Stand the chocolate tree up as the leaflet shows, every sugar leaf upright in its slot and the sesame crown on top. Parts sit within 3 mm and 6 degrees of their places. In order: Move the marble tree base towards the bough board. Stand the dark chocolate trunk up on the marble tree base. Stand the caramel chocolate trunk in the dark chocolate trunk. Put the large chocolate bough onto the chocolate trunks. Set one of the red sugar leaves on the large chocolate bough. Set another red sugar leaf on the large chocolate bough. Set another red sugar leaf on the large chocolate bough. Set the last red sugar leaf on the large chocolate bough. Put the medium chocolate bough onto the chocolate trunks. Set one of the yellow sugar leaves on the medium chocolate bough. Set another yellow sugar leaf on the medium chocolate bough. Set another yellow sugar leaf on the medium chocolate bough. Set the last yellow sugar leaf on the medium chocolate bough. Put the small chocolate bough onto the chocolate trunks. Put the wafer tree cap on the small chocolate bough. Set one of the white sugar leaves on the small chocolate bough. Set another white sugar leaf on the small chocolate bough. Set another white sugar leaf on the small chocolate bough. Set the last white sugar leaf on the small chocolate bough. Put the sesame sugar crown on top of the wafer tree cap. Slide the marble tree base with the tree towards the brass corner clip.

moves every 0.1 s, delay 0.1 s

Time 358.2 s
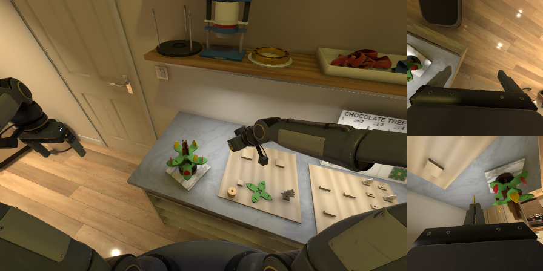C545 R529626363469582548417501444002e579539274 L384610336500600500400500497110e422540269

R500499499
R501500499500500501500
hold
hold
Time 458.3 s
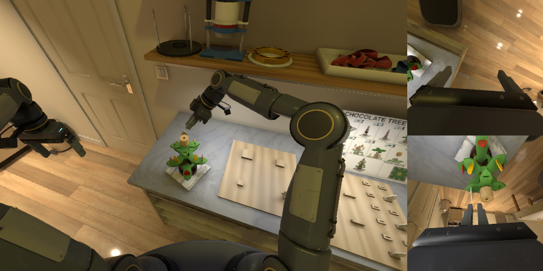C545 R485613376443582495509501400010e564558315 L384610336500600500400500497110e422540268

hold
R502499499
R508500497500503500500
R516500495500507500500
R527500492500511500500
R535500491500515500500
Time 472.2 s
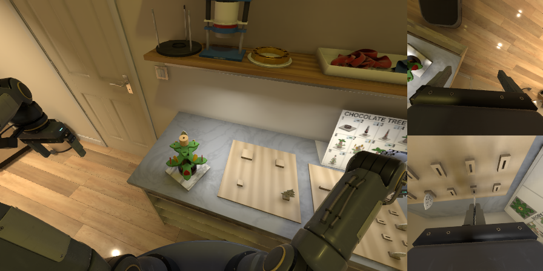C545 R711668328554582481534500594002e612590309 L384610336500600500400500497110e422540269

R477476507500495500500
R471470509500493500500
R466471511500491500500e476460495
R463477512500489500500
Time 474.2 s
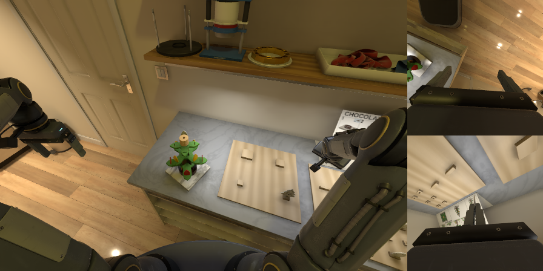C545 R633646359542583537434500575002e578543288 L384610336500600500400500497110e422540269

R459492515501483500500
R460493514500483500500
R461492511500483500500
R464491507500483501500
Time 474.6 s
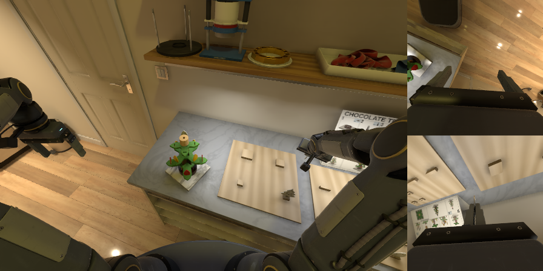C545 R618643365533582546419500558002e577542284 L384610336500600500400500497110e422540269

R466491503500482501500
R469492501500482500500
R468491500500483500500
R468490499500483500500
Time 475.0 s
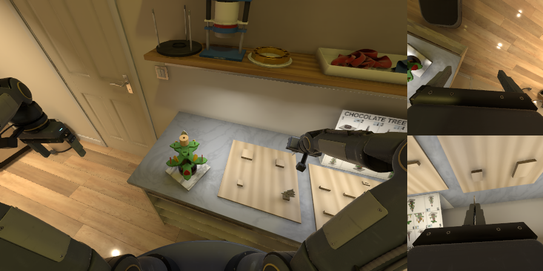C545 R602639367519583553405500533002e580540276 L384610336500600500400500497110e422540269

R469491499500483501500
R469492499500483501500
R468492499500483500500
R468492499500482500500
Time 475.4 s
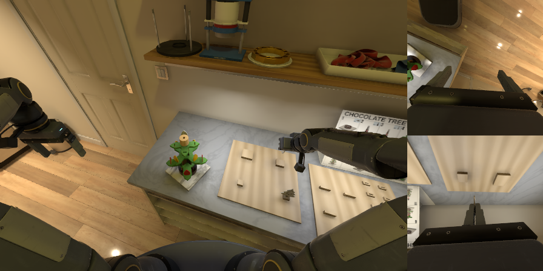C545 R590636367506583556401500512002e582540272 L384610336500600500400500497110e422540269

R468492499500482501500
R469491500500483501500
R469491499500483500500
R469491498500483500500
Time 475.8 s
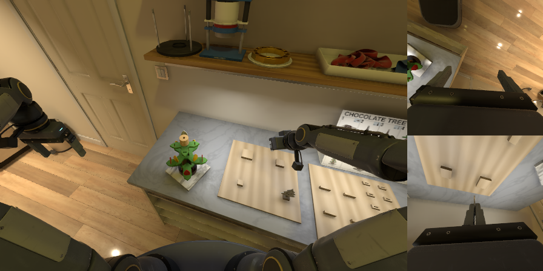C545 R575632368490583555401500483002e583540269 L384610336500600500400500497110e422540269

R469492498500483500500
R469492498500483500500
R469492498500482501500
R469492497500482501500
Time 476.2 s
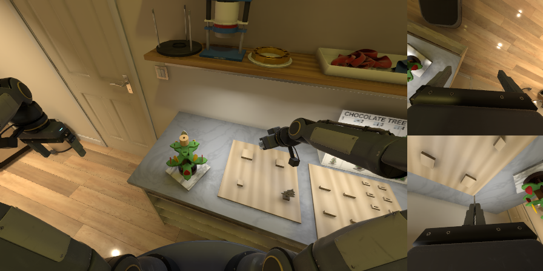C545 R561629367477583551409500459002e584540270 L384610336500600500400500497110e422540269

R470491497501483500500
R470491497501483500500
R469492496500482500500
R468492496500483501500
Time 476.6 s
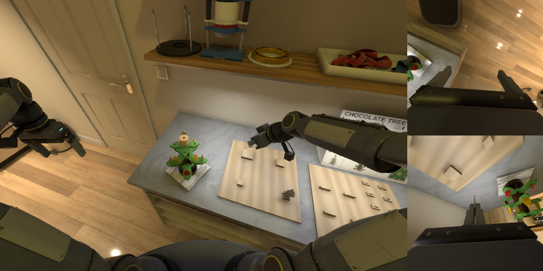C545 R548625366464583544423500437002e584541273 L384610336500600500400500497110e422540269

R465491495500483501500
R467492495500484500500
R480495496500490500500
hold
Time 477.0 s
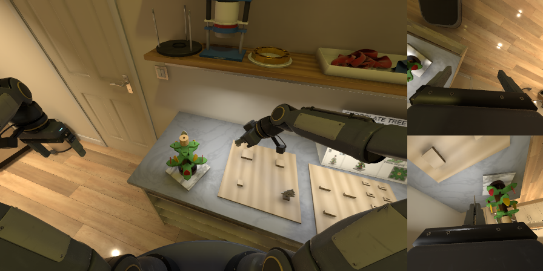C545 R535622364455583534440500420002e584542277 L384610336500600500400500497110e422540269

hold
R501500499
hold
hold
R501500499
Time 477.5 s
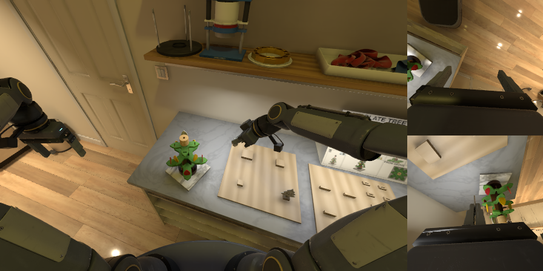C545 R534622364454582533441499420002e584542277 L384610336500600500400500497110e422540269

hold
R501500499
R501500499
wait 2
R486496496500493500500
R471492493500486500500
R463491492500483500500
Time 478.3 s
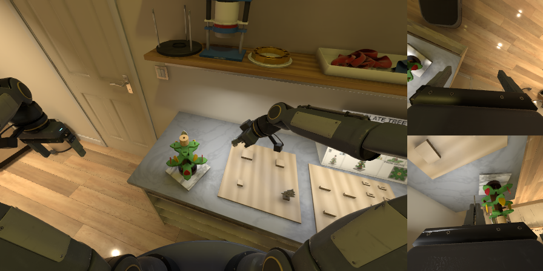C545 R530622364452582530446499416002e583542279 L384610336500600500400500497110e422540269

R463491493500482500500
R464491492500482501500
R465491492500482501500
R466491492501483500500
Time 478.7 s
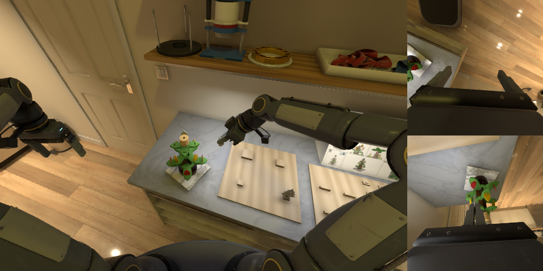C545 R515618361446582517470499405002e582544286 L384610336500600500400500497110e422540269

R465490492501483500500
R466491492500483501500
R466493493500484501500
R463496495500486500500
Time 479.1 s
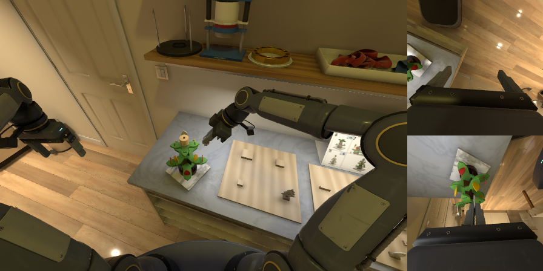C545 R500614358443582503495500400002e577547296 L384610336500600500400500497110e422540269

R461499498500490500500
R463507499500493500500
R472513499500496501500
R485516499
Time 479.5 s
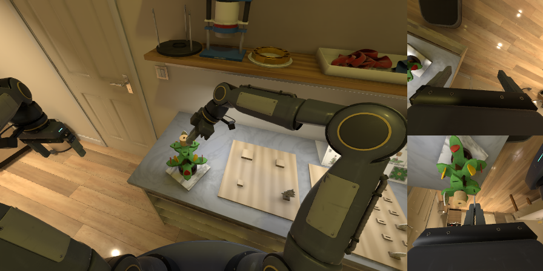C545 R484616357444582494509499400002e570551305 L385610336500600500400500497110e422540268

R496514499
R501509499501500500500
hold
R501499499
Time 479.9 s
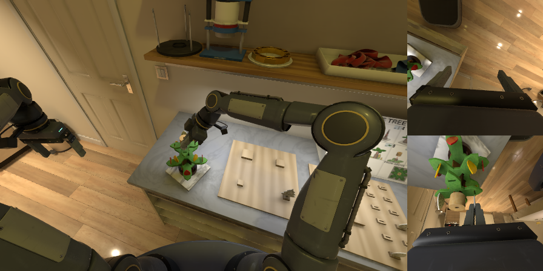C545 R481621357443582494510500400002e569552307 L384610336500600500400500497110e422540268

hold
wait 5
R502500498
hold
R502501498
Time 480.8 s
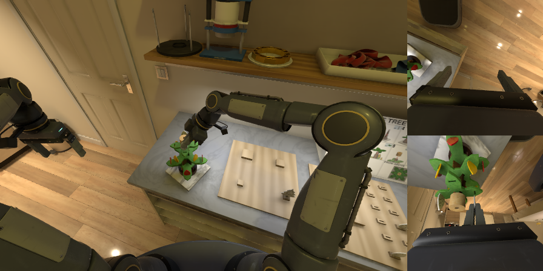C545 R482621357443582495510500400002e569552307 L384610336500600500400500497110e422540268

R502503499
R502504499
R502503498
R502502498
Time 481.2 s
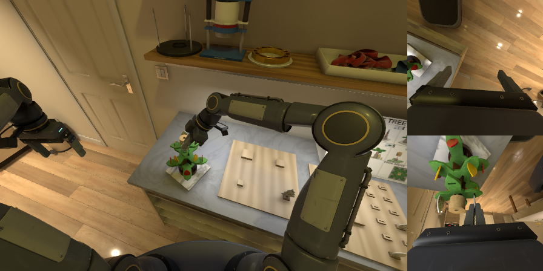C545 R482623357443582494510500400002e569552307 L384610336500600500400500497110e422540268

hold
R501500499
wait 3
R501500499
R500501499
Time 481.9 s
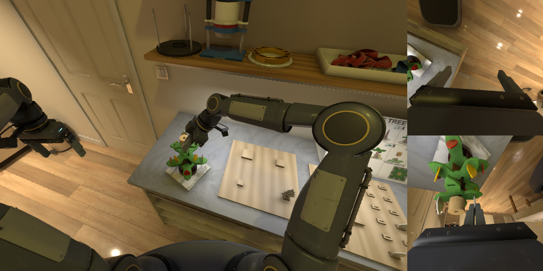C545 R482623357443582495510500400002e570552307 L384610336500600500400500497110e422540268

hold
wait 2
R501499498
R501500498
hold
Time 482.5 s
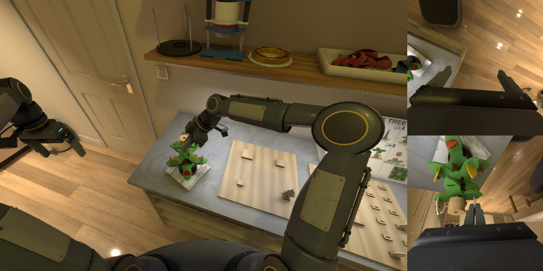C545 R482624356443582494510500400002e569553307 L384610336500600500400500497110e422540268

R501501499
R501501499
R501502499
R501502499
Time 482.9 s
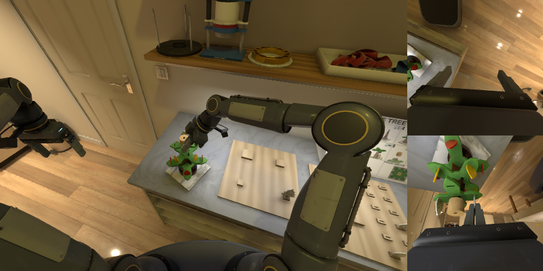C545 R482624356443582494510500400002e569553307 L384610336500600500400500497110e422540268

hold
R501501499
R501501499
R501501499
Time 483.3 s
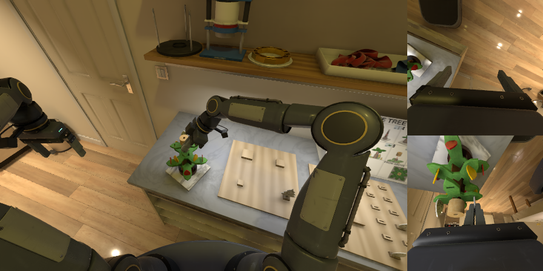C545 R482625356443582494510500400002e569553308 L384610336500600500400500497110e422540268

R501501499
R501501499
R501501499
hold
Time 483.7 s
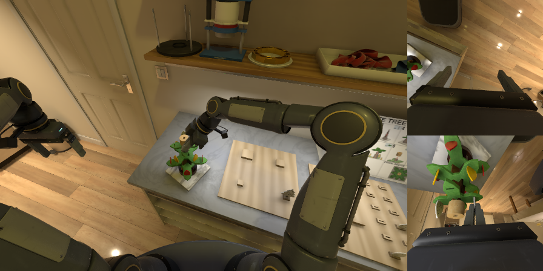C545 R482626356443582495510500400002e569553308 L384610336500600500400500497110e422540268

hold
hold
R500499499500500500514
R500499499500500500508
hold
